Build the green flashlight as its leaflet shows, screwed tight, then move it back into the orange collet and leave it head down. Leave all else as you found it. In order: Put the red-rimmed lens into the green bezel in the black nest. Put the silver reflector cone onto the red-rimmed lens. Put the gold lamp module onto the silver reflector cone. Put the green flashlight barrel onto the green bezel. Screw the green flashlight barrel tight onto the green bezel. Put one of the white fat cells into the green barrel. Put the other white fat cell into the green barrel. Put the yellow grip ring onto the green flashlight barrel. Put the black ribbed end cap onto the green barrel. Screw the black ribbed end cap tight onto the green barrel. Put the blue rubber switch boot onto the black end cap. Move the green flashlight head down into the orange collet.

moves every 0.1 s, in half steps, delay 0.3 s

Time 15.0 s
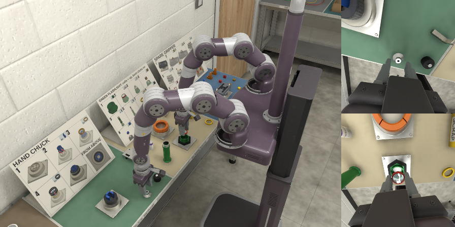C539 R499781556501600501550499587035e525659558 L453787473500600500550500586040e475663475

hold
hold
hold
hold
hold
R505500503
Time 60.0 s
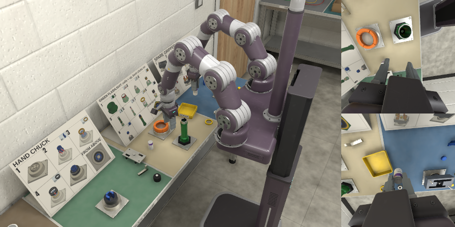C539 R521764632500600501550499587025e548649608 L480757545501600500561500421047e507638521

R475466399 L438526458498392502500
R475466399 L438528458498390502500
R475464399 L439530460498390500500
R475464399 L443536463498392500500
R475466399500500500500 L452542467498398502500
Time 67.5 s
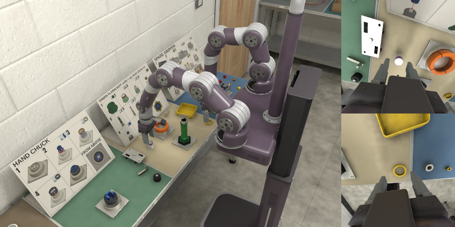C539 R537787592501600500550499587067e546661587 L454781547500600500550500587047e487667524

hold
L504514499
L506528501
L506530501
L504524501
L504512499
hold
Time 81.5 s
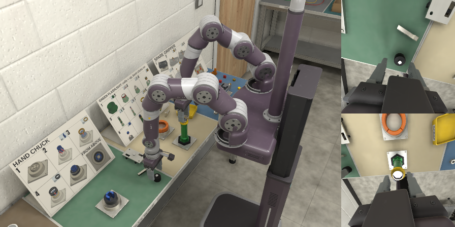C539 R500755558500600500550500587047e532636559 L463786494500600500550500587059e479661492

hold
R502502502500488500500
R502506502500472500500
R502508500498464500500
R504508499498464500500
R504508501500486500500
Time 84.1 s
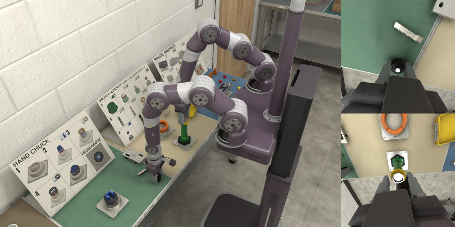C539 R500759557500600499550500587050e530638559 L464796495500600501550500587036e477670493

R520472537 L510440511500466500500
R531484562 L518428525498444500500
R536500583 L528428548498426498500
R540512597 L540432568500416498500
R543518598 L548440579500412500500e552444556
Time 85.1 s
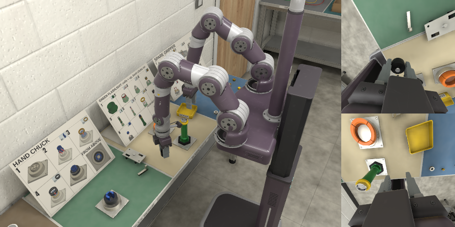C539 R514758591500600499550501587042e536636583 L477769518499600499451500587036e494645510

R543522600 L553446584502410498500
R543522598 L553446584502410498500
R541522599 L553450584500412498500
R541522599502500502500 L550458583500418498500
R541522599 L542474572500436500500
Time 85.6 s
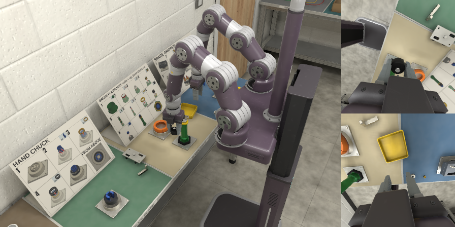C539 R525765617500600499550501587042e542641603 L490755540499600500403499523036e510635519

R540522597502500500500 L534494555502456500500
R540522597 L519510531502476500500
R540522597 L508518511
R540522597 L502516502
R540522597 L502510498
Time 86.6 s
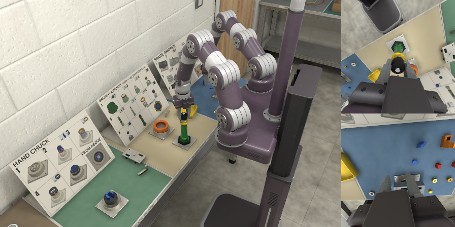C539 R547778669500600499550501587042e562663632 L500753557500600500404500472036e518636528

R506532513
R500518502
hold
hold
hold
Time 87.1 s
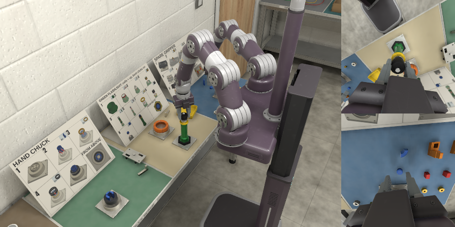C539 R551787678500600499550500587042e565675636 L500753558500600500404500472036e518636528

hold
hold
hold
R499496494 L499500494
hold
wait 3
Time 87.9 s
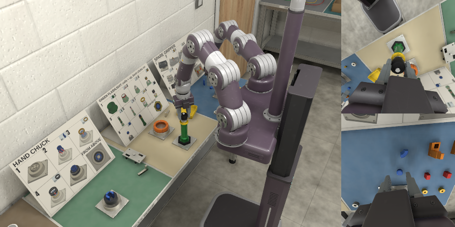C539 R550787678500600500550500587042e565676636 L500754557500600500404500472036e518636528

L501502496
L501506494
L501510494
L501508496
L502506498
L500506498
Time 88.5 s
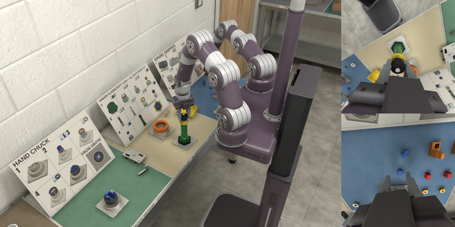C539 R550787677500600500550500587042e565675636 L500755557500600500404500472036e518637528

L500508498
L502506498
L501504496
L499502496
L499502496
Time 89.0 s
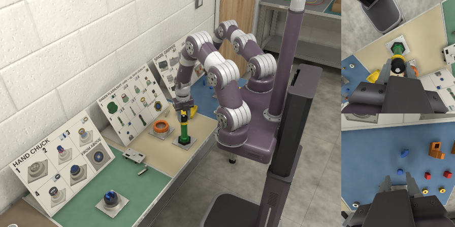C539 R550787677500600500550500587042e565675636 L500757557500600500404500472036e517638529

L499502496
L501504496
L500498498500500500500
L499498496
hold
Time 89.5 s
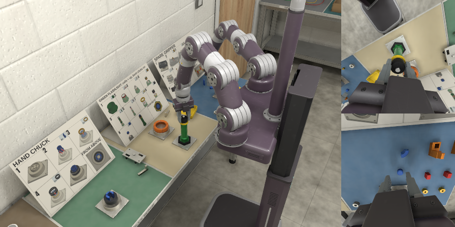C539 R550787677500600500550500587042e565675636 L500758557500600500404500472036e517639529

hold
hold
hold
L502498498500508502500
L501500496500550502500
L499500496500594500500
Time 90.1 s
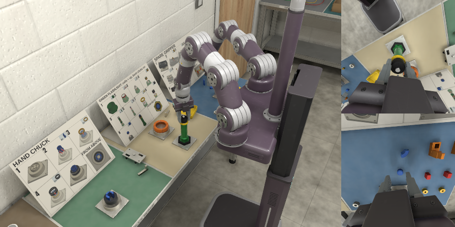C539 R550787677500600500550500587042e565675636 L500758557500600500404500472036e517639529

L499500496500614500500
L499500496500618500500
L499500496500620500500
L499500496500620500500
L499500496500620498500
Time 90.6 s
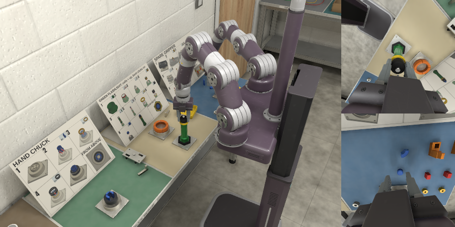C539 R550787677500600500550500587042e565675636 L500758557500600500404500528036e517639529

L501500496500620498500
L502500498500620500500
L502500498498620500500
L501500496498620498500
L501500496498620498500
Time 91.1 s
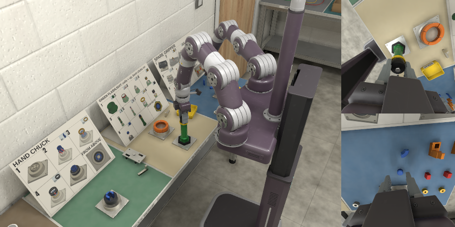C539 R550787677500600500550500587042e565675636 L500758557499600501483499598036e517639529

L501500496498620498500
L501500496498620500500
L501500496500620500500
L501500496500622500500
L501500496500622500500
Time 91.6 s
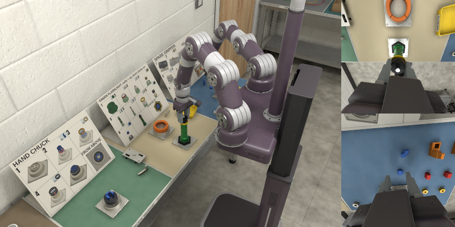C539 R550787677500600500550500587042e565675636 L500758557500600500580500560036e517639529

L501500496498620500500
L501500496498620500500
L501500496498620498500
L501500496500620498500
L501500496500620498500
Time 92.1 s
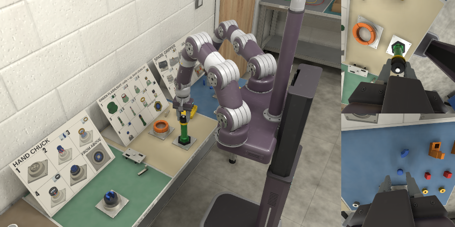C539 R550787677500600500550500587042e565675636 L500758557500600500583501445036e517639529

L501500494498620500500
L501500494498620500500
L501500494498620500500
L501500494498612500500
L501500494498570500500
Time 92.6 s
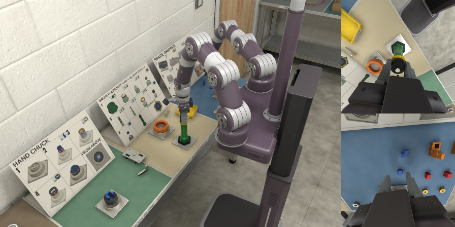C539 R550787677500600500550500587042e565675636 L500758557500600501499501400036e517639529

L501500494498526500500
hold
hold
L499500496498450498511
L499500496498400498500
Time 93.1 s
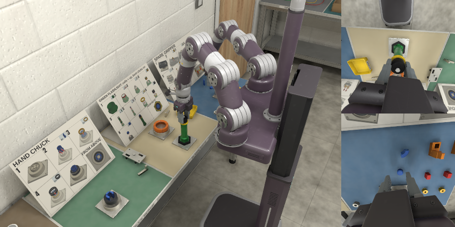C539 R550787677500600500550500587042e565675636 L500758557500600501431500428036e517639529

L499500496498378500500
L500498498498378500500
L500498500498378500500
L500498500498378500500
L500498498498378500500
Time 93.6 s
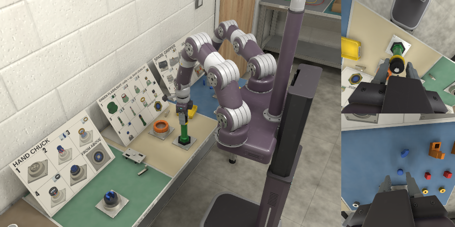C539 R550787677500600500550500587042e565675636 L500758557500600500481500402047e517639529

L499498496500378500500
L501498496500378502500
L502498498498378500500
L502498498498378500500
L500500498500380500500
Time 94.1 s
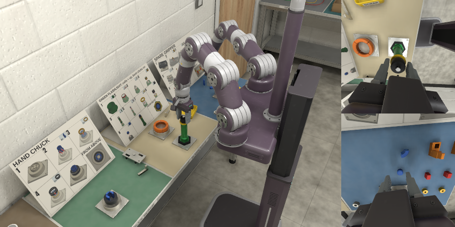C539 R550787677500600500550500587042e565675636 L500758557500600500586500450047e517639529

L500500498500378500500
L501498496500380500500
L501498496500380500500
L502498498500378500500
L502498498498378500500
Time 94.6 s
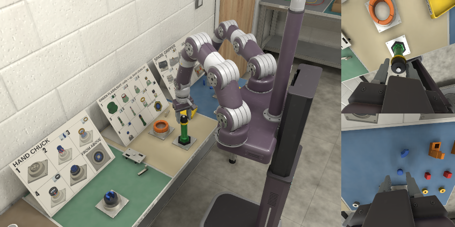C539 R550787677500600500550500587042e565675636 L500758557500600500588500547047e517639529

L502498498498378500500
L500498498500378502500
L500498498500380502500
L501500496500380500500
L501500496500388500482
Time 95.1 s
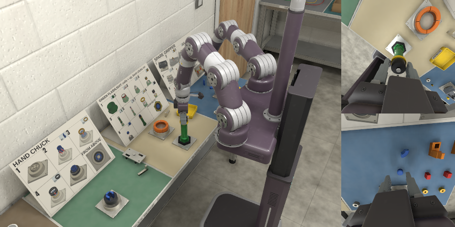C539 R550787677500600500550500587042e565675636 L500758557500600500485500599047e517639529

L502498498500430500500
L502498498500484500500
L500498498502544500500
L500498498502590500492
L502498498502608500500
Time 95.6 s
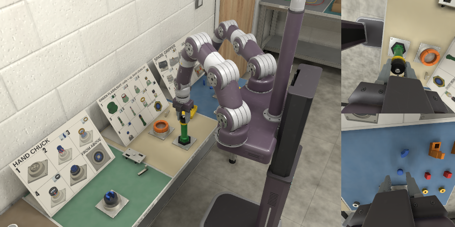C539 R550787677500600500550500587042e565675636 L500758557500600500416500554037e517639529

L502498498502612500500
L502498498502612500500
L502498498500610500500
L502498498500610498500
L501498496500612498500
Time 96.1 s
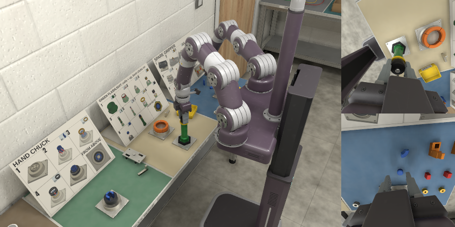C539 R550787677500600500550500587042e565675636 L500758557500600500473500596037e517639529

L501498496500612498500
L501498496500612498500
L501498496500612500500
L501498496500612500500
L501498496500612500500
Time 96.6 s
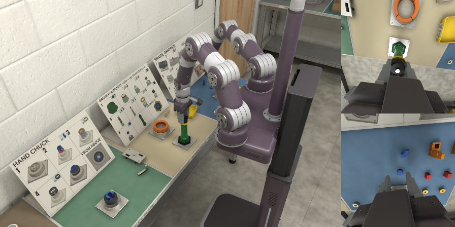C539 R550787677500600500550500587042e565675636 L500758557500600500568500573037e517639529

L501500496500612498500
L501498496498610498500
L503498495498612500500
L503500495500612500500
L501500496500610498500
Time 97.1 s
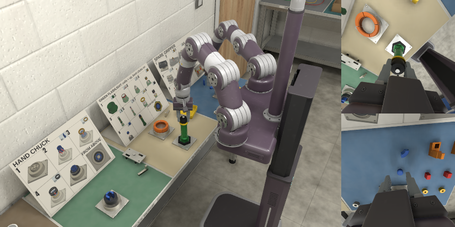C539 R550787677500600500550500587042e565675636 L500758557500600501595500469037e517639529

L501498496498610498500
L501500496498612498500
L501500494498612498500
L501498494498612500500
L501498494498612500500
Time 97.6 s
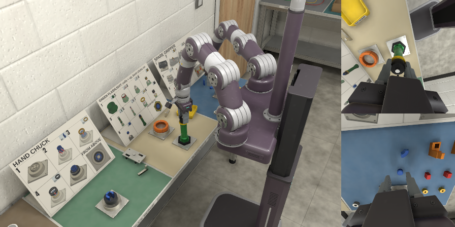C539 R550787677500600500550500587042e565675636 L500758557500600501522501403036e517639529

L501498494498604500500
L501498494498566500500
hold
L499498496
hold
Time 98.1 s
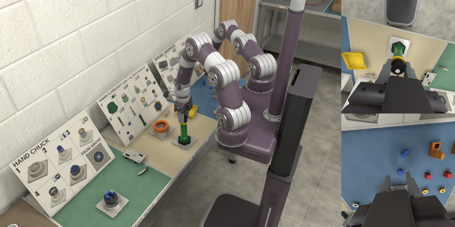C539 R550787677500600500550500587042e565675636 L500758557500600501437500422036e517639529

L499498496498492500511
L499498496498454500500
L499498496498414502500
L502498498498394502500
L502498498500388500500
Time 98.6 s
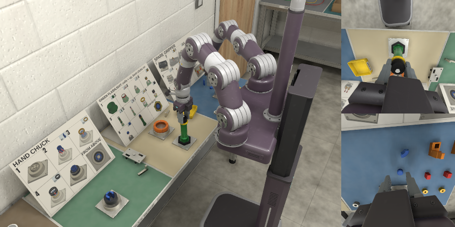C539 R550787677500600500550500587042e565675636 L500758557500600500430500428045e517640529

L502500498500386500500
L499500496498388500500
L500498498498390500500
L502498498500390500500
L502498498500388500500
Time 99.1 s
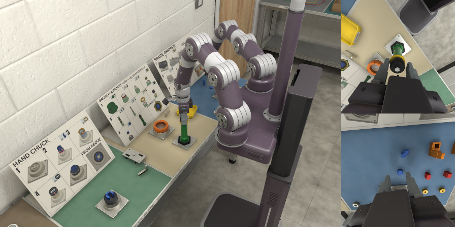C539 R550787677500600500550500587042e565675636 L500758557500600500516500401047e517640529

L501498496498388500500
L500498498498388500500
L502500498500388500500
L502500498500390502500
L501498496500390500500
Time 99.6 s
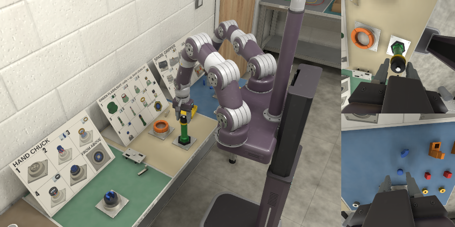C539 R550787677500600500550500587042e565675636 L500758557500600500593500462047e517640529

L500498498500388500500
L500498498500388500500
L500498498500390500500
L502498498500388500500
L502498498498388500500
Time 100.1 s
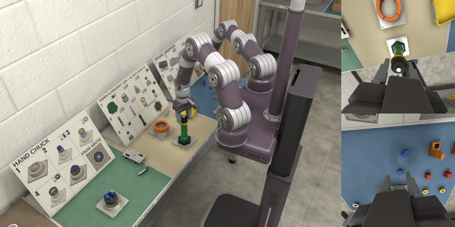C539 R550787677500600500550500587042e565675636 L500758557500600500573500568047e517640529

L502498498498388500500
L500498498500388500500
L499498496500396502482
L501498496500436502500
L502500498500488500500
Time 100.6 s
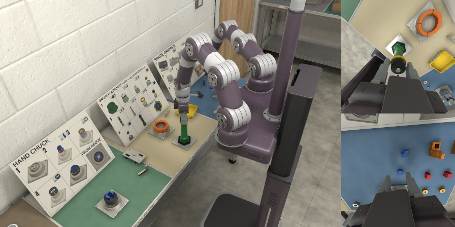C539 R550787677500600500550500587042e565675636 L500758557500600499490501599047e517640529

L502500498502550500500
L502500498502596500500
L502500498502618500492
L502500498500622498500
L501500496500622498500
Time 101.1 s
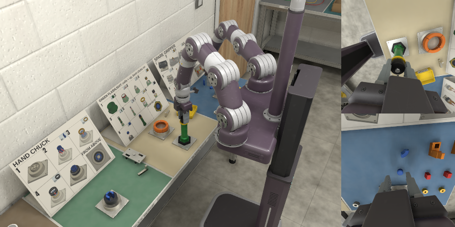C539 R550787677500600500550500587042e565675636 L500758557500600500466500594037e517639529

L501500496500622498500
L501500496500622498500
Re500502498 L501500496500622498500e495498507
L501500496500622500500
L501500496500622500500
